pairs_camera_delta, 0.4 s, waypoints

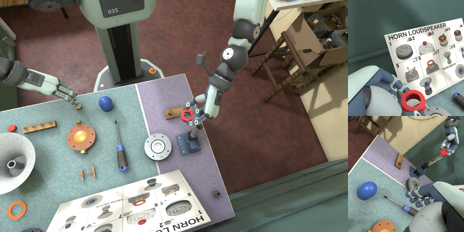R -355 -69 638, -10 35 93, 99 13 6, 81, tips 13 -10 103, 18 89 104, 3 89 105, -11 90 102. L 42 -1 616, -73 37 58, -21 -92 32, 19, tips 12 -17 105, 12 -59 105, 6 -38 53, -9 -36 47. Base. Camera 807, 10 -34 -93

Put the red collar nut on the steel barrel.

R: position x=+0 y=+0 z=+0 | L: position x=+42 y=+24 z=-4 rotation rx=-0.1 ry=+0.0 rz=-0.1 grip=-15 thumb thumb_x=+1 thumb_y=-19 thumb_z=-4 index index_x=+2 index_y=+18 index_z=-5 middle middle_x=+0 middle_y=+0 middle_z=+0 ring ring_x=+0 ring_y=+0 ring_z=+0 | base forward=+0 left=+0 turn_left=+0.0
